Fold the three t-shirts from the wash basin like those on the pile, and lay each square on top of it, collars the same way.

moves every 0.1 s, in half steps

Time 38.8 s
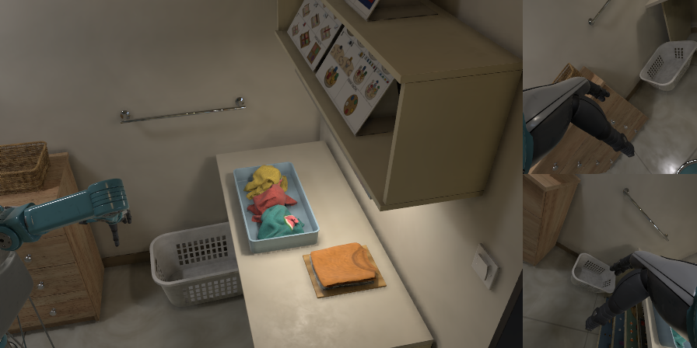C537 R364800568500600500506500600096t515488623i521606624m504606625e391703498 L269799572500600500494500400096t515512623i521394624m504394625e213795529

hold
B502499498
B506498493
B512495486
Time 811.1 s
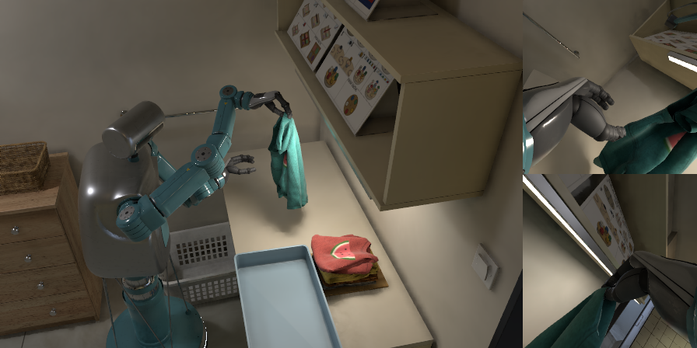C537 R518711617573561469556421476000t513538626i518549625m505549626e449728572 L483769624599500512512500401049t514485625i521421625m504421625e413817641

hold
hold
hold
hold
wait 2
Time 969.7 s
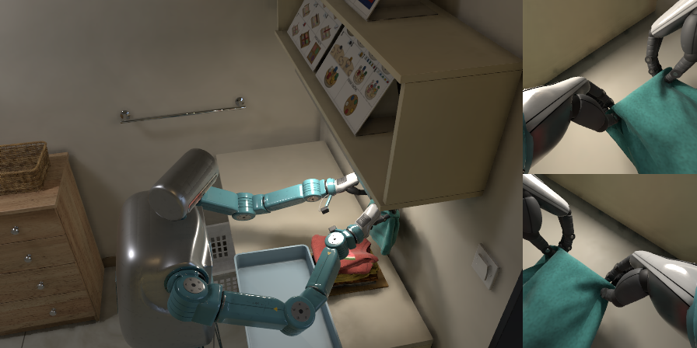C537 R598767546581538545533407518006t516540622i522560625m504561625e515781457 L592768578592537491463593504003t517458622i522441624m504441624e474800598

R497498499 L497500499
R496498500
L498500501
hold
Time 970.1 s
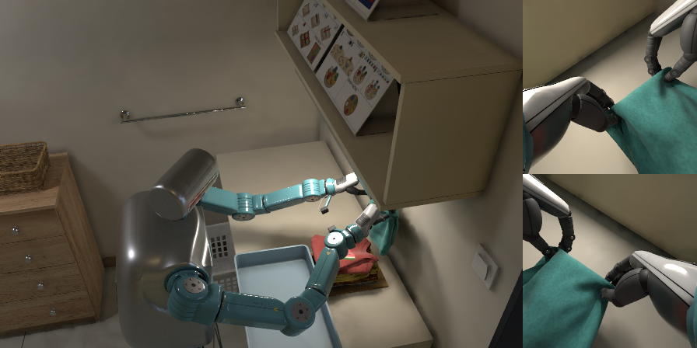C537 R597767546581538545533407518006t516540622i522560625m504561625e515781457 L592768578592537491463593504003t517458622i522441624m504441624e474800598

hold
hold
hold
hold
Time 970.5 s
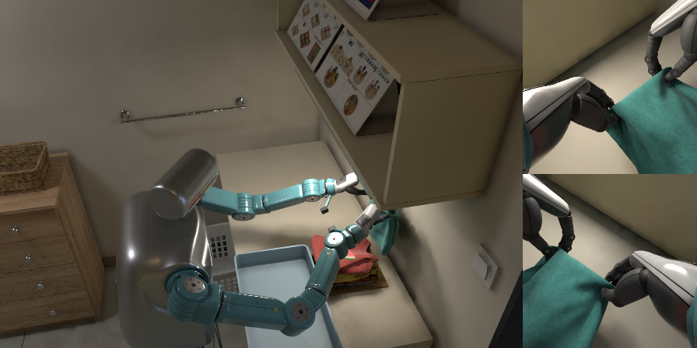C537 R597767546581538545533407518006t516540622i522560625m504561625e515781457 L592768578592537491463593504003t517458622i522441624m504441624e474800598

hold
hold
hold
hold
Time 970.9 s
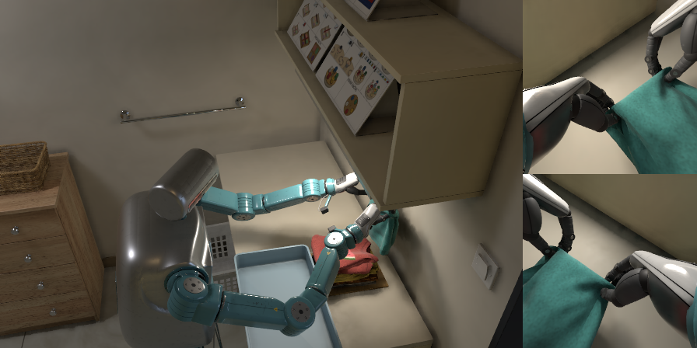C537 R597767546581538545533407518006t516540622i522560625m504561625e515781457 L592768578592537491463593504003t517458622i522441624m504441624e474800598

hold
hold
hold
hold
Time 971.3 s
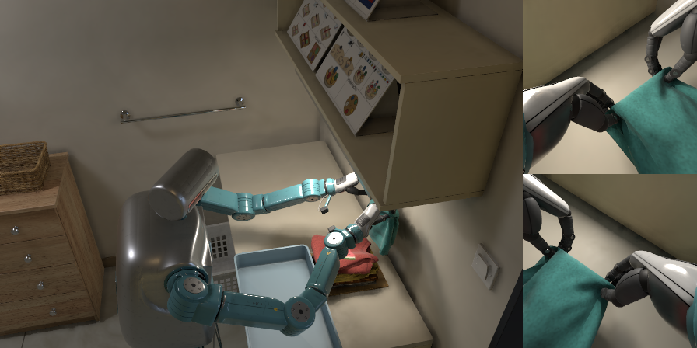C537 R597767546581538545533407518006t516540622i522560625m504561625e515781457 L592768578592537491463593504003t517458622i522441624m504441624e474800598

hold
hold
hold
hold
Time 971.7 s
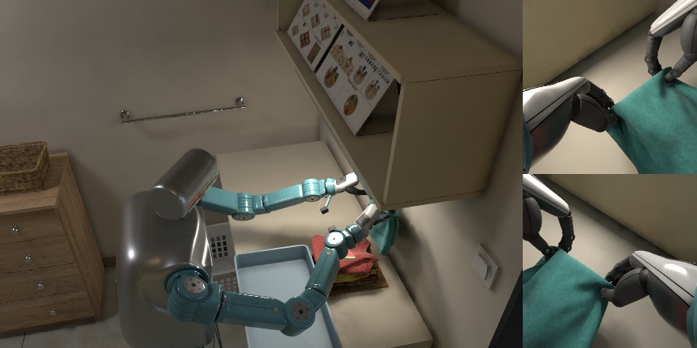C537 R597767546581538545533407518006t516540622i522560625m504561625e515781457 L592768578592537491463593504003t517458622i522441624m504441624e474800598

R499510498 L497510499
R499520498 L495520498
R500526496 L495526498
R499526496 L497524497
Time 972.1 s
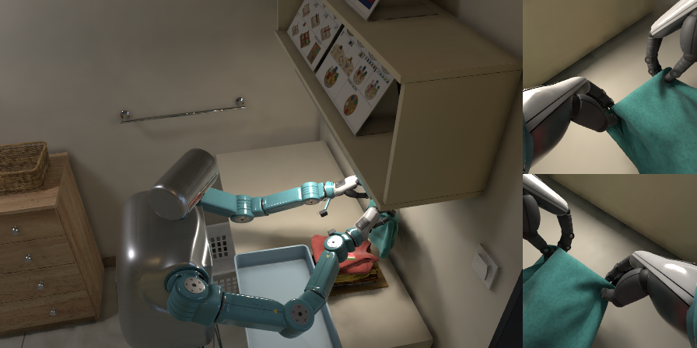C537 R597771546581538545533407518006t516540622i522560625m504561625e514783457 L591772578592537491463593504003t517458622i522441624m504441624e472802597

R498526494e496510495 L497524497500502500500
R496526495 L494526496
R494528496 L492528497
R492530497 L490528496
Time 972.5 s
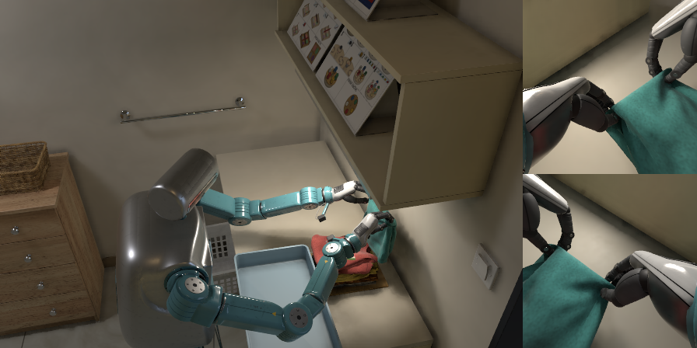C537 R596777545581538545533407518006t516540622i522560625m504561625e513786456 L590777577592537490463593504003t517458622i522441624m504441624e470805596

R490528496 L488528496
R485526495 L486526497
R481522495 L481522497501500502500
R478518494 L477518496
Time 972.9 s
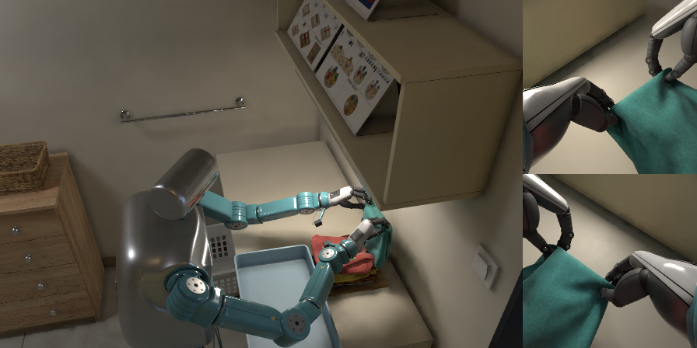C537 R593782544581538545533407518006t516540622i522560625m504561625e511790454 L586782576592538490462592504003t517458622i522441624m504441624e467809595

R476514494498500501500 L473514496501500502500
R474512495499500503500 L473514496
R474510493499500503500e499502481 L474510495501500504500
R474510493497500503500 L474508495500500504500
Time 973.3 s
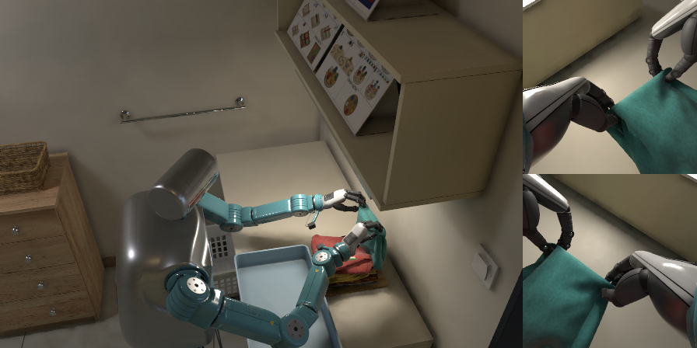C537 R587785543581539544534408519006t516540622i522560625m504561625e510792451 L581785575591540490460592505003t517458622i522441624m504441624e462813596

R474508495497500503500 L475510493500500504500
R474510495 L476508494
R474508495499500503500 L476508494501500504500
R474506495499500503500 L476508494
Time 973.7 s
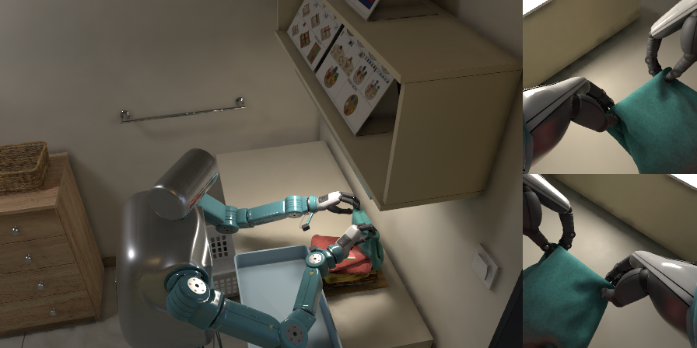C537 R582787542580542544536409520006t516540622i522560625m504561625e509793447 L576787574590542490458591505003t517458622i522441624m504441624e458815597

R474506495497500503500 L474508493500500504500
R474510495 L474508495
R475512497500500504500 L475512497500500504500
R475514497498500505500 L477514496501500504500
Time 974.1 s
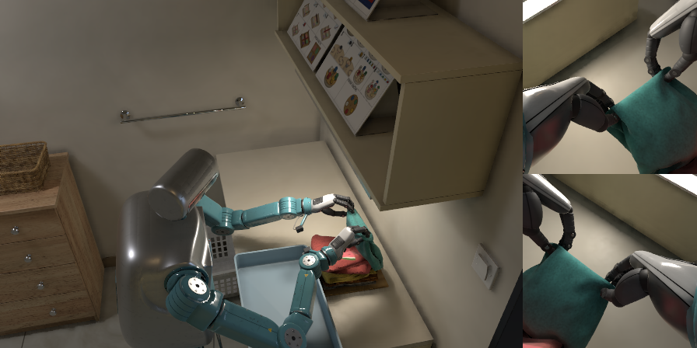C537 R576789541578545543539411521006t516540622i522560625m504561625e508794445 L570789573589545490455589505003t517459622i522441624m504441624e454818597

R474514495498500505500 L477516496501500504500
R474516493497500503500 L474516495500500504500
R476516494497500503500e496504489 L474516495500500506500
R477514496497500503500 L476514494
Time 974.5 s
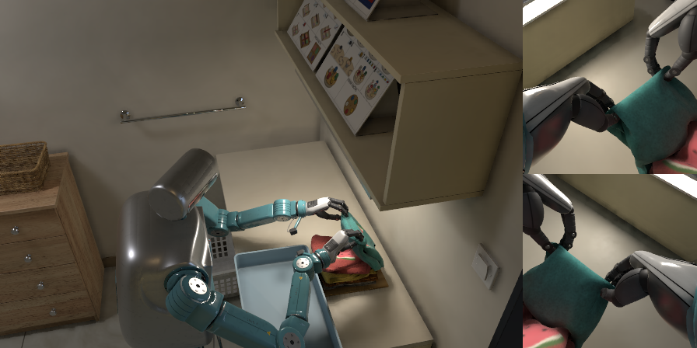C537 R571792540577548542541412524006t516540622i522560625m504561625e506796442 L565792572587548491452588505003t517459622i522441624m504441624e449820598

R486508497 L486510497501500504500
hold
hold
hold
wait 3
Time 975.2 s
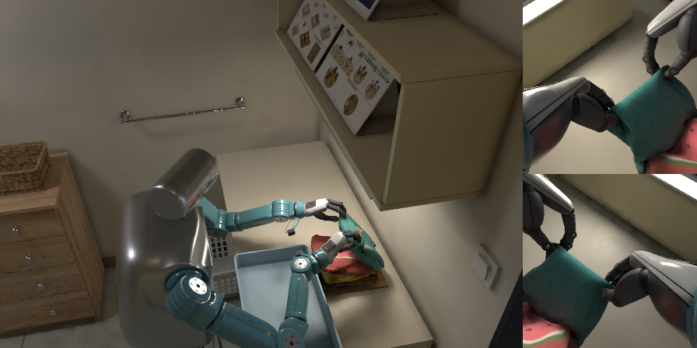C537 R570793539577548542542412524006t516540622i522560625m504561625e506796442 L564793572587549491451587506003t517459622i522441624m504441624e447820598

R493506499501500502500 L490504497498500501500
R483512496500500504500 L481510497499500503500
R479516496498500505500 L477512496500500504500
R478516498498500505500 L480512497
